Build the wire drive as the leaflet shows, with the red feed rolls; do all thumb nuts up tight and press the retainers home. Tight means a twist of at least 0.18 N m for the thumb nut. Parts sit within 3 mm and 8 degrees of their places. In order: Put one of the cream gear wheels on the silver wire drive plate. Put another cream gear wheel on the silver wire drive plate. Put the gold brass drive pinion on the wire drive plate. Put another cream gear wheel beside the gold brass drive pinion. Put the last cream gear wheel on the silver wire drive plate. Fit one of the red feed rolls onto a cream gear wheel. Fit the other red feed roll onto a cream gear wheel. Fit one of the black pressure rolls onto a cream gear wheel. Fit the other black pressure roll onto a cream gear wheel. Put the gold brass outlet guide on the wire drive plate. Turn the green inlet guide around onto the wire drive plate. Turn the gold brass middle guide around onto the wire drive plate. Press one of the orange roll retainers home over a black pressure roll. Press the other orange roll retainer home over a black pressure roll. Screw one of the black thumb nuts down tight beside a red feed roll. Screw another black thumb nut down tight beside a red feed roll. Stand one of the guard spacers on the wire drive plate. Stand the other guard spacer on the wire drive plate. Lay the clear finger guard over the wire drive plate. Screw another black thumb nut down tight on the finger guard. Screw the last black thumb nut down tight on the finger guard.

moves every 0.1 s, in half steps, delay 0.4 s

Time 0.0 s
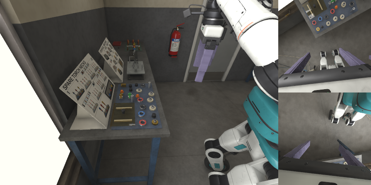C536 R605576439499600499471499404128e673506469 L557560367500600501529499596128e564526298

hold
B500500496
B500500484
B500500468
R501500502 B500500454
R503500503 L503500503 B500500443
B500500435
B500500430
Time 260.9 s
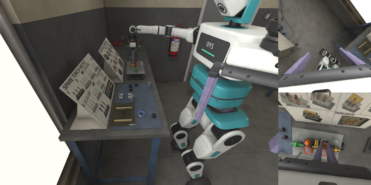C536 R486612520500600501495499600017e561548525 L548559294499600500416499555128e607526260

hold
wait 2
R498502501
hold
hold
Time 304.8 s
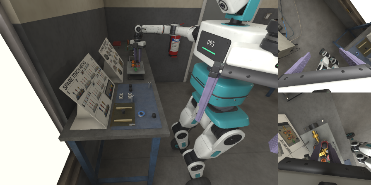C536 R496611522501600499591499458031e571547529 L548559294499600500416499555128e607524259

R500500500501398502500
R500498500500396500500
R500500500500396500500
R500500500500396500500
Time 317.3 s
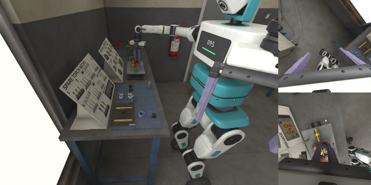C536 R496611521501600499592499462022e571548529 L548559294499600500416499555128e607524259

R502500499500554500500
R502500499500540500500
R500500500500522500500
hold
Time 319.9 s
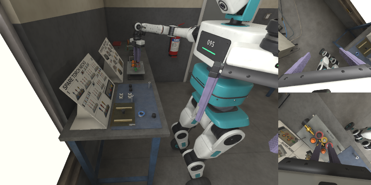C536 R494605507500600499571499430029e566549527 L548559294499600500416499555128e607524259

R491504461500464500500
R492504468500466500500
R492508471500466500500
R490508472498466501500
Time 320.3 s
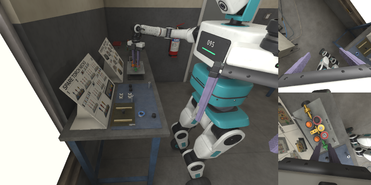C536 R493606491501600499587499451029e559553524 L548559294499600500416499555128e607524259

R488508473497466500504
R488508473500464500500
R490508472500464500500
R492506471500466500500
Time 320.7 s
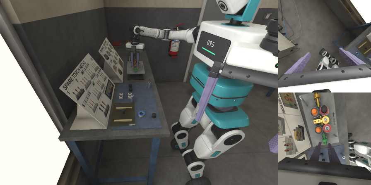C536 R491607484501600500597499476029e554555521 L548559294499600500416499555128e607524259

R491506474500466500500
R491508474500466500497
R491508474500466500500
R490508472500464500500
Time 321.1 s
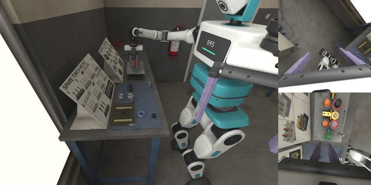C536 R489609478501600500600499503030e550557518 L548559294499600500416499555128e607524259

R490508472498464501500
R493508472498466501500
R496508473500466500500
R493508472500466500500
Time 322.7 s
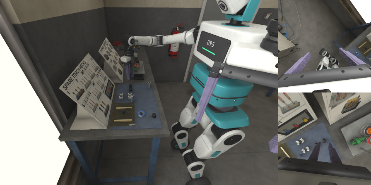C536 R482619456501600501554499584035e538563505 L548559294499600500416499555128e607524259

R500528497
R500522497498500501494
R500516500
R500508503500500500500
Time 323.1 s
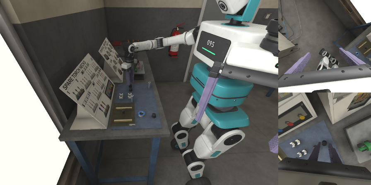C536 R482629455501600501553498585035e539567504 L548559294499600500416499555128e607524259

R498502501500500500504
hold
R500498500500500500492
hold
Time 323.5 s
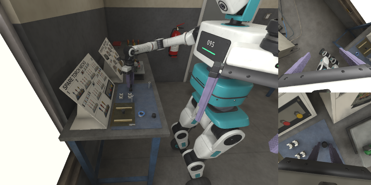C536 R482634455501600501553499585038e540569504 L548559294499600500416499555128e607524259

hold
hold
R500500500500500500492
hold
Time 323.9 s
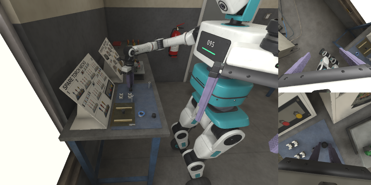C536 R482635455501600501553499585032e540569504 L548559294499600500416499555128e607524259

hold
hold
R500494500500500500492
R500488500
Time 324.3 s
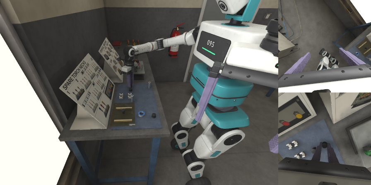C536 R482635455501600501553499585022e540569504 L548559294499600500416499555128e607524259

R500480500500496500500
R500478500500492500500
R500474500500486500500
R499470498500480500500
R502464499500474500500
R503462500502468499500
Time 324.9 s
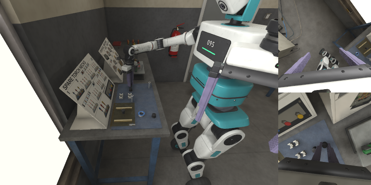C536 R482632455501600501552499585022e540568504 L548559294499600500416499555128e607524259

R500458500500466500500
R500458500500466500500
R500458503500466500500
R501460507500466500500
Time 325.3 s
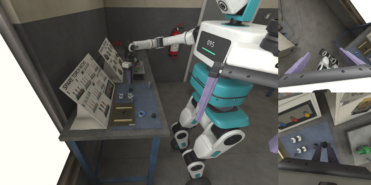C536 R482626455500600501539499592022e539565505 L548559294499600500416499555128e607524259

R504468515500464500500
R506478521499464498500
R507486528500466497500
R509490534502466499500
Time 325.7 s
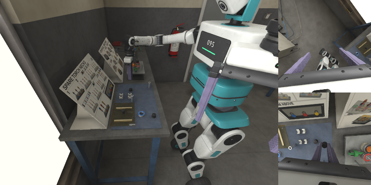C536 R483616455500600501514499599022e538561505 L548559294499600500416499555128e607524259

R512490534500466500500
R512488534500466500500
R511490535500466500500
R509492534500464500500
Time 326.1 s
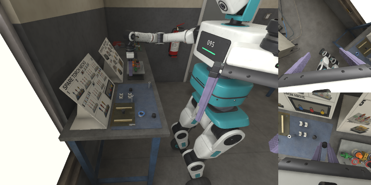C536 R484611459500600501487499599022e539558508 L548559294499600500416499555128e607524259

R511492532500464500500
R512490534500466500500
R514490535500466500500
R512490534500466500500
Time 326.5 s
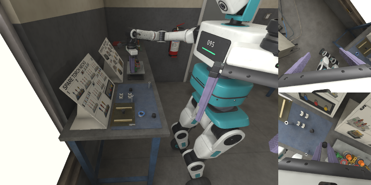C536 R486609467500600501462499592022e544556513 L548559294499600500416499555128e607524259

R511490532502464499500
R511490532502464499500
R511490532500466500500
R511492532500466500500
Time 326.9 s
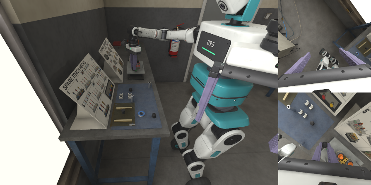C536 R489607475499600501439499579022e549554517 L548559294499600500416499555128e607524259

R512496537500466500500
R512498537500466500500
R512498537500464500500
R511498535502464499500
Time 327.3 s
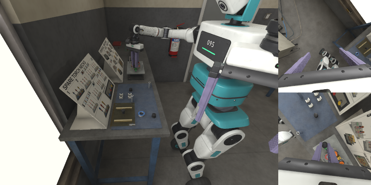C536 R491605482499600501420498560022e554552521 L548559294499600500416499555128e607524259

R509500536500466500500
R509500536500468500500
R508498532500470500500
R507498528500472500500
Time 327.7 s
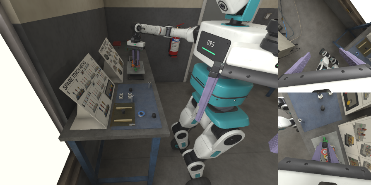C536 R494604490499600501407498536022e559550524 L548559294499600500416499555128e607524259

R506500523502478499500
R505502519502482499500
R503508513500484500500
R504514507500486500500
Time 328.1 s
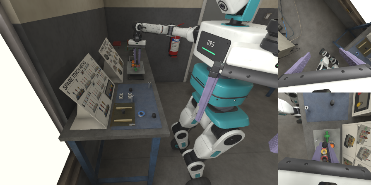C536 R496604497498600500401498513022e564548527 L548559294499600500416499555128e607524259

R503518503500486500500
R501518502500486500500
R500514500500490500500
R500508500500494500500
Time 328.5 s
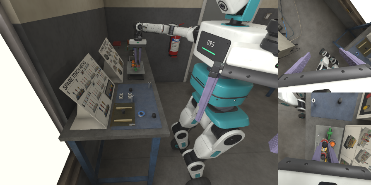C536 R497604502499600500400499497022e566547527 L548559294499600500416499555128e607524259

hold
hold
R500500500
hold
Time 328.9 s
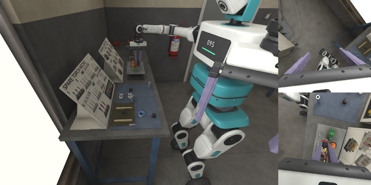C536 R497608502499600500401499488022e567547528 L548559294499600500416499555128e607524259

hold
R498500501
R498500504
hold
R498502501
hold
R500504500
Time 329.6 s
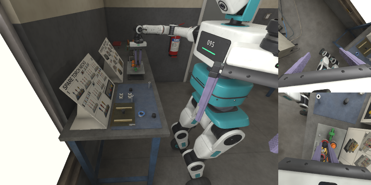C536 R497608502499600500401499487022e567547528 L548559294499600500416499555128e607524259

R502504499
R500506497
R499506498
R498506501
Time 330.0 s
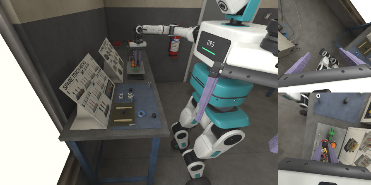C536 R497609503499600500401499487022e567547528 L548559294499600500416499555128e607524259

hold
R498504501
hold
hold
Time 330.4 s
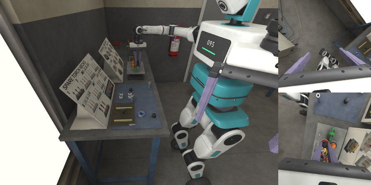C536 R497610502499600500401499487022e567548528 L548559294499600500416499555128e607524259

R498504501500514500500
R498504501500532500500
R498504501500554500500
R500504500500572500500
R500504500500586500500
R500504500500594500500
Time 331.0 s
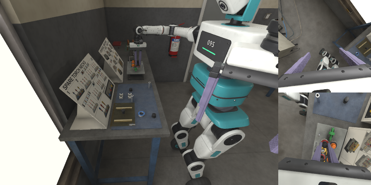C536 R497610502499600500400499490022e567548528 L548559294499600500416499555128e607524259

R500504500500596500500
R500504500500596500500e501492502
R499504498500598500500
R499504498500598500500
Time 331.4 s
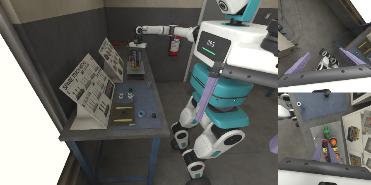C536 R497610502499600501408499539022e567548528 L548559294499600500416499555128e607524259

R499504498501596502500
R499504498501596502500
R499504498500598500500
R499502498500598500500
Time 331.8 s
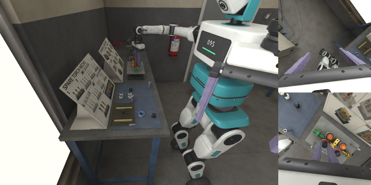C536 R497610502500600501457499590022e567547528 L548559294499600500416499555128e607524259

R499502498500596500500
R500502500500596500500
R500504500500596500500
R498504501500596500500
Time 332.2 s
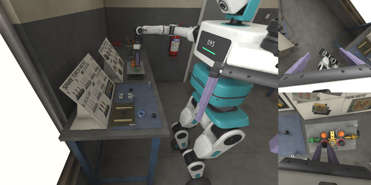C536 R497610502501600501527499596022e567547528 L548559294499600500416499555128e607524259

R497504500500596500500
R497504500500596500500
R497504500500596500500
R498502501500594500500
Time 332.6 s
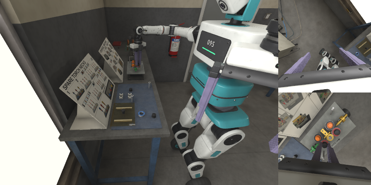C536 R497610502501600500584499554022e567547528 L548559294499600500416499555128e607524259

R498502501500584500500
R498502501500572500500
R498502501500556500500
R498502501500538500500
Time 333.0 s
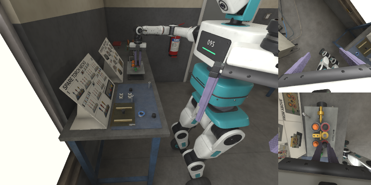C536 R496610502501600499599499485022e567548528 L548559294499600500416499555128e607524259

R498502501500520500500
hold
hold
R500502503
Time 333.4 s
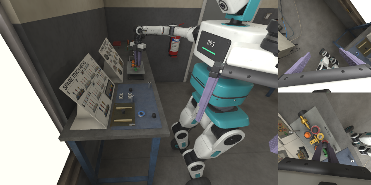C536 R496610502501600499577499436022e567548528 L548559294499600500416499555128e607524259

R500502503500500500514
R501502504500500500507
hold
hold
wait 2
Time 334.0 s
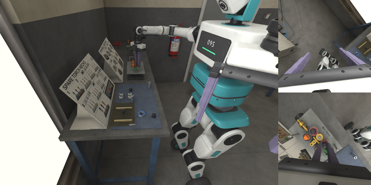C536 R496610502501600499570499429022e567548528 L548559293499600500416499555128e607524259

R499500498500496500500
R499500498500484500500
R500498497500468500500
R502498499500446500500
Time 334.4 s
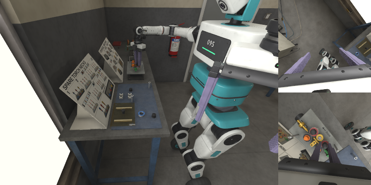C536 R496610503501600499570499429029e567548528 L548559294499600500416499555128e607524259

R500500500500428500500
R501502502500412500500e501492502
R500500500500402500500
R500498500500398500500
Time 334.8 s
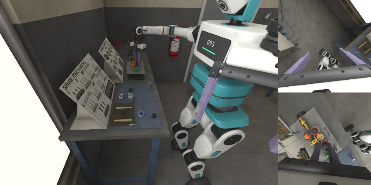C536 R496610502501600499579499438029e567548528 L548559294499600500416499555128e607524259

R500500500500396500500
R500502500500394500500
R500500500500394500500
R500500500500396500500
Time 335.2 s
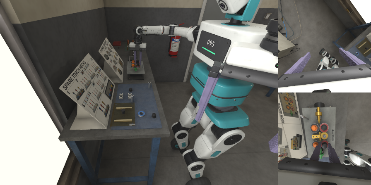C536 R496610502501600499600499497029e567547528 L548559294499600500416499555128e607524259

R500500500500396500500
R500500500500396500500
R500500500498396501500
R500500500498396501500
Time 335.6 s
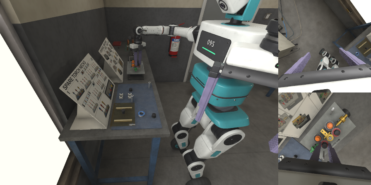C536 R496610502502600501572498569029e567548528 L548559294499600500416499555128e607524259

R500500500500396500500
R500500500500394500500
R500500500500394500500
R500500500500396500500
